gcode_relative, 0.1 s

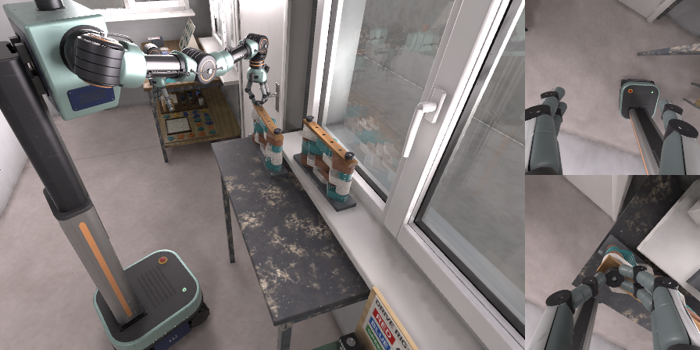R 677 -75 201, 0 0 -100, 31 -95 0, 17, tips 0 -17 145, 12 17 146, -12 18 146. L 425 328 123, 0 0 -100, 0 -100 0, 126, tips 0 75 145, 12 -74 147, -12 -74 147. Base. Camera -112 -1030 782, 51 59 -62, 76 -65 0

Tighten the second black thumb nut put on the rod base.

T1 G91 G1 X0.4 Y0.1 Z0.5 A0.1 B0.0 C-1.5 S2.3
